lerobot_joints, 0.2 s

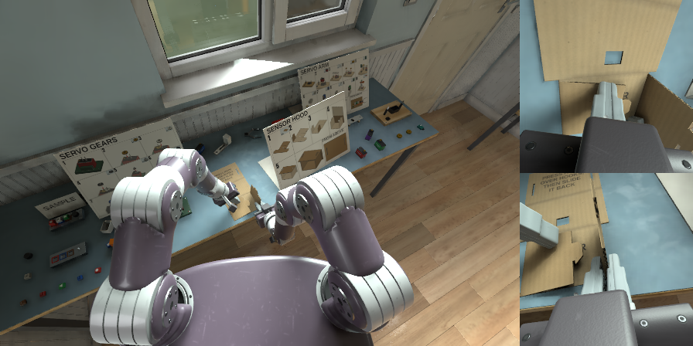R joints -21 66 78 39 -2 -58 0, 452 -33 21, 76 32 -56, 39 -92 0, 8. L joints -6 66 45 54 84 21 -53, 482 62 22, 17 -38 -91, 34 -85 41, 0. Torso joints 838. Base. Camera 12 -5 941, 55 -4 -84, -7 -100 0
{"right_j1.pos": -20.9, "right_j2.pos": 65.8, "right_j3.pos": 77.5, "right_j4.pos": 38.8, "right_j5.pos": -1.8, "right_j6.pos": -58.0, "right_j7.pos": -0.2, "right_grip.pos": 9, "left_j1.pos": -6.3, "left_j2.pos": 65.8, "left_j3.pos": 44.7, "left_j4.pos": 54.2, "left_j5.pos": 84.2, "left_j6.pos": 21.1, "left_j7.pos": -53.1, "left_grip.pos": 0, "t1.pos": 838.1, "forward.pos": 0.0, "left.pos": 0.0, "turn_left.pos": 0.0}

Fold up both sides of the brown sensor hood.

{"right_j1.pos": -20.8, "right_j2.pos": 66.2, "right_j3.pos": 77.1, "right_j4.pos": 38.6, "right_j5.pos": -2.1, "right_j6.pos": -57.3, "right_j7.pos": 0.2, "right_grip.pos": 10, "left_j1.pos": -6.6, "left_j2.pos": 66.4, "left_j3.pos": 44.3, "left_j4.pos": 54.4, "left_j5.pos": 84.2, "left_j6.pos": 20.9, "left_j7.pos": -52.2, "left_grip.pos": 0, "t1.pos": 837.6, "forward.pos": 0.0, "left.pos": -0.1, "turn_left.pos": 0.0}
